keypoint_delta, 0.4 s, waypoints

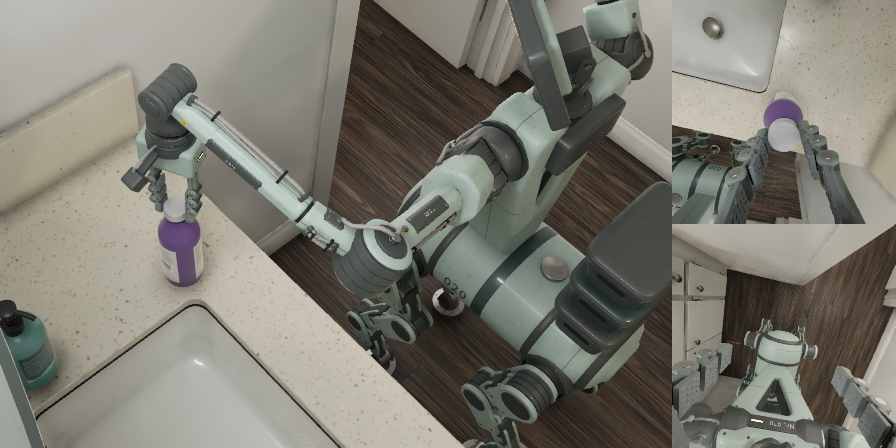R 238 940 1240, 0 100 0, 72 0 70, 116. L -133 1079 760, -1 100 0, -94 -1 33, 36. Camera 2100, 8 82 56, 100 -10 0

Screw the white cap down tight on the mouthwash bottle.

R500501500 L500505500537501489469500513
